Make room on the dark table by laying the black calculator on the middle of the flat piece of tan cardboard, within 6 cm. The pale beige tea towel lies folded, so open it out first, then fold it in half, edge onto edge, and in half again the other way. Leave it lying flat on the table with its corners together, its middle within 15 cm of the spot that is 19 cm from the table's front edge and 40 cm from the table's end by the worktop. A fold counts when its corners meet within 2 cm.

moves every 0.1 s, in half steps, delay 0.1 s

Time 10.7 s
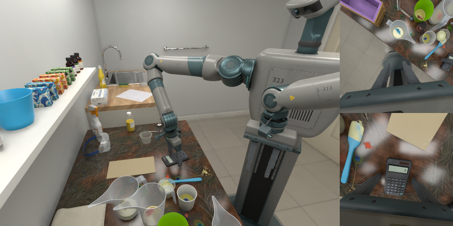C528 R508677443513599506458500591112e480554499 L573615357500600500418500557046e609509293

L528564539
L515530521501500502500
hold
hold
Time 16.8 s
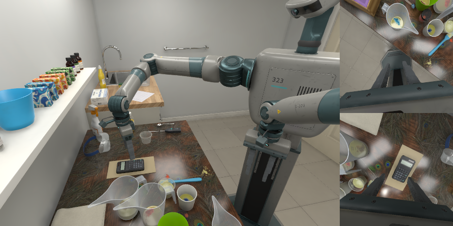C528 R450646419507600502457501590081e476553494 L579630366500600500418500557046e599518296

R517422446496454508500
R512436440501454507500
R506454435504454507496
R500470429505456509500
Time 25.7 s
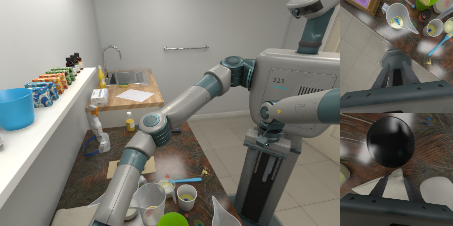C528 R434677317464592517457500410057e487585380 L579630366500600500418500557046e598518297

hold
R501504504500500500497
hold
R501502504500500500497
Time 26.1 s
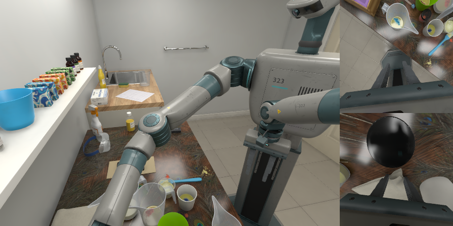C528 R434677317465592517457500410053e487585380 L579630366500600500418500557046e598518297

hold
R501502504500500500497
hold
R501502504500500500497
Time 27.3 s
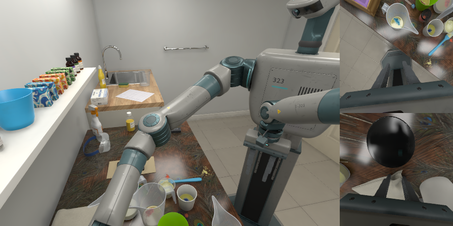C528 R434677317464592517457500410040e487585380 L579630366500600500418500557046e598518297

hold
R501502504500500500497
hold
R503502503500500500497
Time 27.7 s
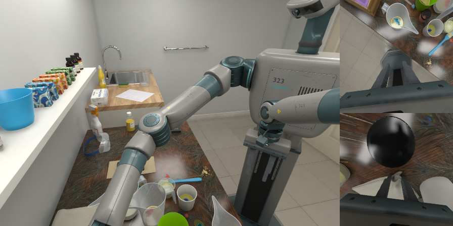C528 R434677317465592517457500410035e487585380 L579629366500600500418500557046e598518297

hold
R503502503500500500497
hold
R501502504500500500497
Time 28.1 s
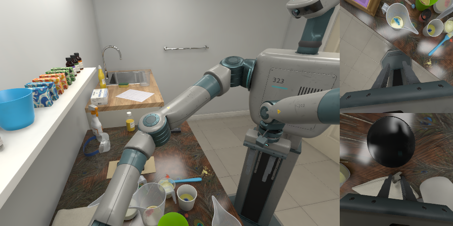C528 R434677317465592517457500410031e487585381 L579630366500600500418500557046e598518297

hold
R501502504500500500497
hold
R503502503500500500497
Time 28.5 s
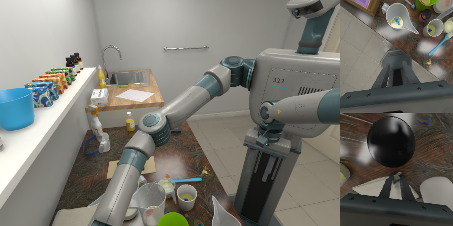C528 R434677317465592517457500410026e487585381 L579630366500600500418500557046e598518297

hold
R503502503500500500497
hold
R503502503500500500497
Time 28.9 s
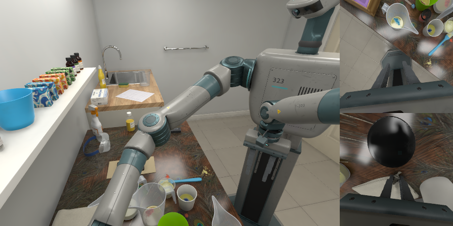C528 R434677317465592517457500410022e487585381 L579630366500600500418500557046e598518297

hold
R501502504500500500497
hold
R501502504500500500497
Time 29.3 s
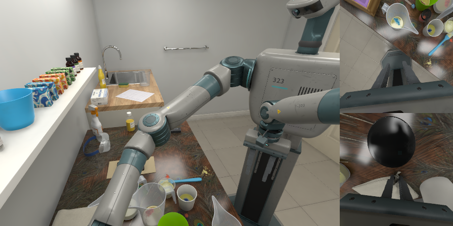C528 R434677317465592517457500410018e487585381 L579630366500600500418500557046e598518297

hold
R501502502501500502497
hold
R503502503500500500497
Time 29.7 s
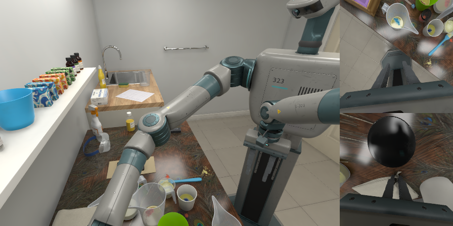C528 R434677317465592517457500410015e487585381 L579630366500600500418500557046e598518297

hold
R501504504500500500497
hold
R501502504500500500497
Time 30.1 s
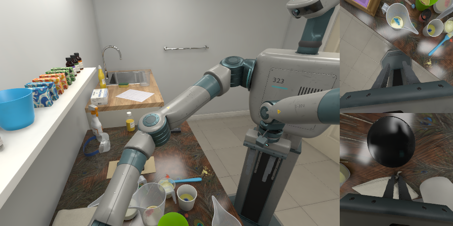C528 R434677317465592517457500410013e487585381 L579630366500600500418500557046e598518297

R501504504500500500497
hold
R501502504500500500497
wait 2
R503498503500500500497
R504474502500500503500
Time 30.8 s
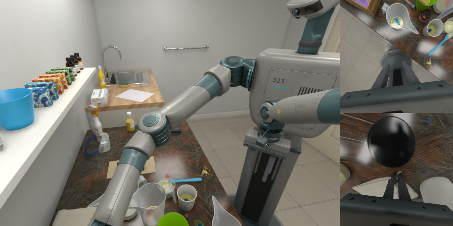C528 R434677317465592517457500410012e487585381 L579630366500600500418500557046e598518297

R508442501501500504497
R512414498500500506500e472452516
R516400500500500506497
R517392501500500506500
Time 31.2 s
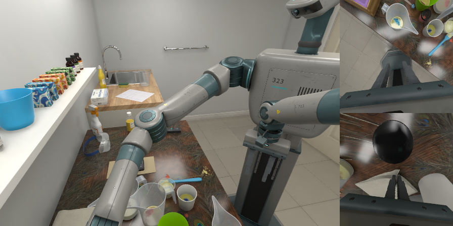C528 R434670317463591517457499410007e483581384 L579630366500600500418500557046e598518297

R519388505501500507500
R521382506499500508500
R522376508498500510500
R522370510498500510506e475436523
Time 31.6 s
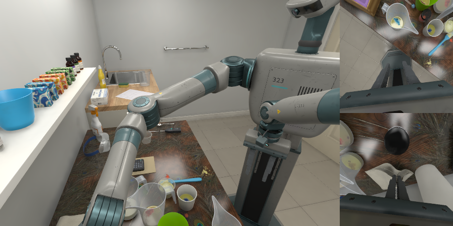C528 R437651317459590516458497409006e477571389 L579630366500600500418500557046e598518297

R522370510498498510500e480436520
R523370512499498508506e485434513
R522370510499500508500
R523370512499500508500
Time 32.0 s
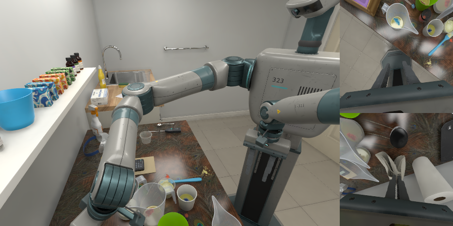C528 R440632319454588514459493409006e472560395 L579629366500600500418500557046e598518297

R522370513498500510500
R520370514494500508500
R520370514488500505500
R519370516486500502500e490428535
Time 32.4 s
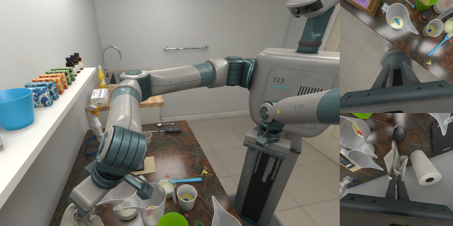C528 R444607321449585512460488409006e470550398 L579630366500600500418500557046e598518297

R517372517484500500500e493420535
R517372517484500500500e498404535
R517372517484502500500e501412538
R517372517483500501500e503420537
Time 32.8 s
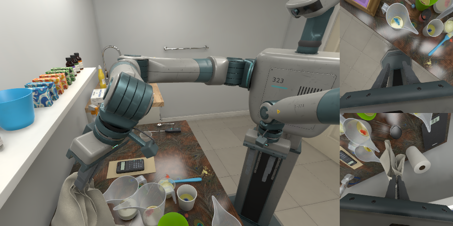C528 R446585324448585503460479411006e469536405 L579630366500600500418500557046e598518297

R517372520482500500500e507416539
R517372520482500500500e508424538
R515378518484500500500e510436531
R513414512
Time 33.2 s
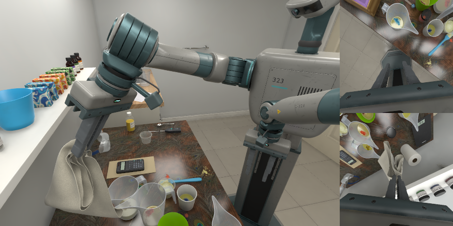C528 R448566326448585496460471413006e469521413 L579630366500600500418500557046e598518297

R508456506496500501500
hold
hold
hold
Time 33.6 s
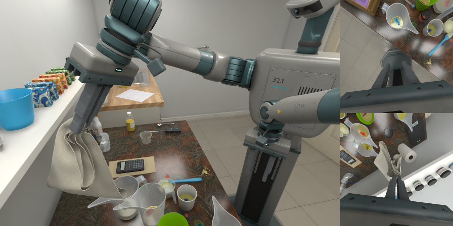C528 R450553328448585491460466415006e470517416 L579630366500600500418500557046e599518297

hold
hold
hold
hold
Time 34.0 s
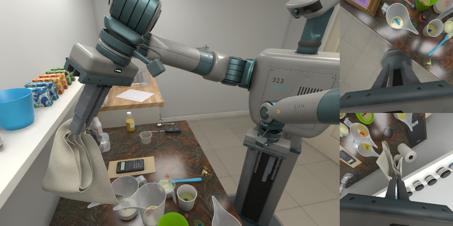C528 R449553328448585491460466415006e470517416 L579630366500600500418500557046e599518297

hold
hold
hold
hold
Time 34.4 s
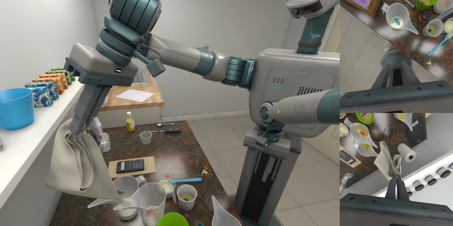C528 R449553328448585491460466415006e470517416 L579630366500600500418500557046e599518297

hold
hold
hold
hold
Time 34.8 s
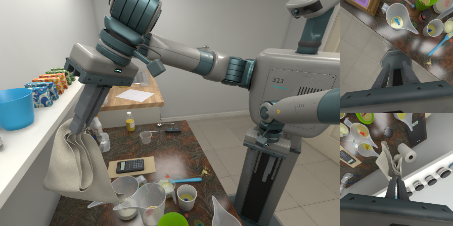C528 R449553328448585491460466415006e470517416 L579630366500600500418500557046e599518297

hold
hold
hold
hold
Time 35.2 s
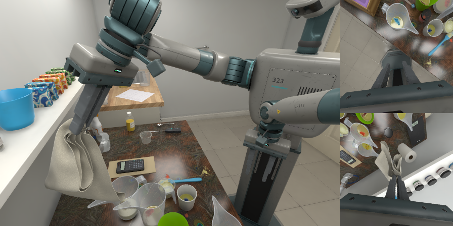C528 R449553328448585491460466415006e470517416 L579630366500600500418500557046e599518297

hold
R512496542493500488500
R521494584485500476500
R527494619480500467500
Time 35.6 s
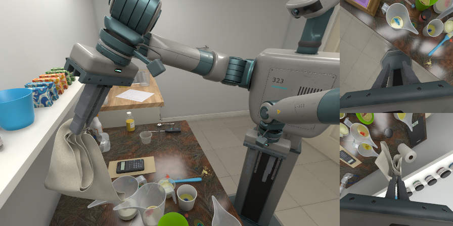C528 R450553329449585490460466415006e470517417 L579630366500600500418500557046e599518297

R530492629479500463500
R532494628481500461500e487536639
R532494622482500463500e495538640
R532496622484500466500e504538635
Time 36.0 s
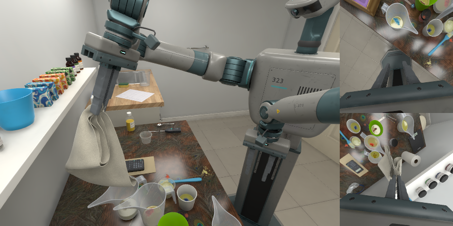C528 R453552347464591480454464419006e465523441 L579629366500600500418500557046e598518297

R533496623487502469500
R532498628490502472500
R532498628492504475500
R532502628493504477500
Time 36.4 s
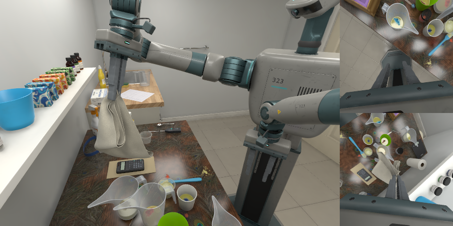C528 R459552371483594470446466423006e467530465 L579630366500600500418500557046e599518296

R533504626495504478500
R536512627496504480500
R538518625500504482500
R539526624506504482500
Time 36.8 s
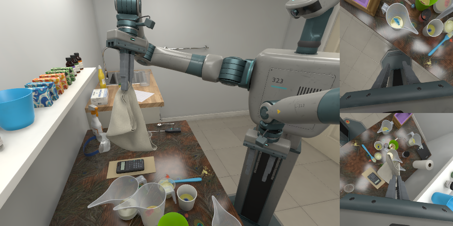C528 R463553390493594467441470425006e472539484 L579630366500600500418500557046e599518296

R541530623510504484500
R542536621511504485500
R542540621512504487500
R543542616512504487500e552546568
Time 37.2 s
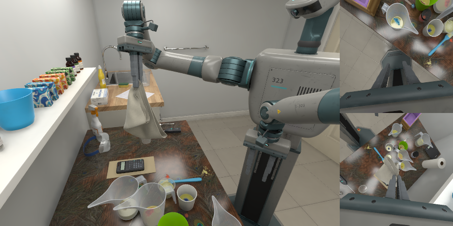C528 R469559414502595470436478426006e480547500 L579630366500600500418500557046e599518296

R540540610512504487500
R544544604512504487500e561534569
R546550605513504484500e577516579
R555556605513504484500e596500592
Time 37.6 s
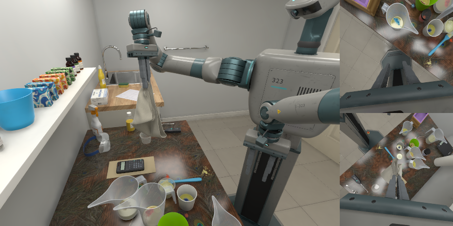C528 R475565431508597475433487427006e489555512 L579630366500600500418500557046e599518296

R559562602513504481500e608480594
R564566598513504481500e614460589
R565566592513504481500e618444578
R565570584513502481500e619424570
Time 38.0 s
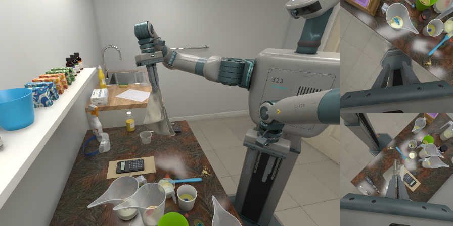C528 R485578451519597483431501428006e507553528 L579629366500600500418500557046e599518296

R565572571510502481500e605414550
R564576551512502480500e577408529
R563576528510502478500e537438510
R560580499509500477500e495472494
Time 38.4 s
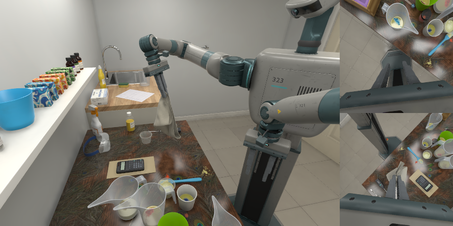C528 R495589463529595489431513429006e526539538 L579630366500600500418500557046e599518296

R556580474508500475500e458502481
R555584451508498475500
R556584437508498475500
R557584428509498477500
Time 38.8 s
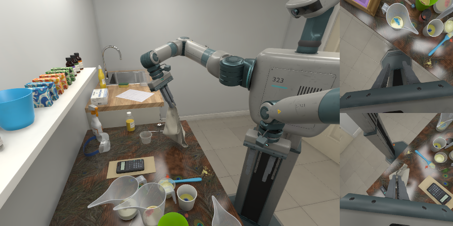C528 R506605461544590495434528431006e522536536 L579629366500600500418500557046e599518296

R557582425510498481500
R557582425514496486500
R557582425516496491500
R556582427517494496500
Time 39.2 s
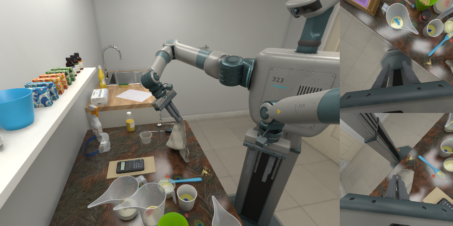C528 R515620448555583502440541432006e503539524 L579630366500600500418500557046e599518296

R556580427519494497500
R557580425517494501500
R555580425515496508500
R555582425514494517500
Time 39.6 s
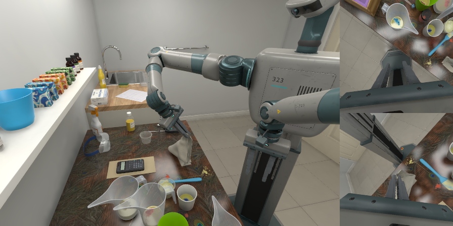C528 R523633437557581512443550434006e483548505 L579630366500600500418500557046e599518296

R555582425512494524500
R555584425510494528500
R553584426510494531500e452590328
R552582428510494531500
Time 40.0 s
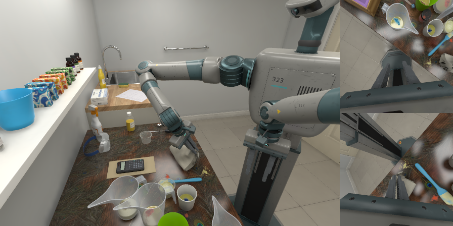C528 R534650422547585523440550437006e470563480 L579630366500600500418500557046e599518296

R550576429510494531500
R548570433505496530500
R548564439496498529500
R545558441488498529500
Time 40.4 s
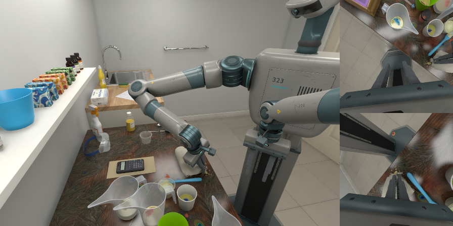C528 R541663411532590529435544438006e466579449 L579630366500600500418500557046e599518296

R543552445485498529500
R532538457487498522500
hold
hold
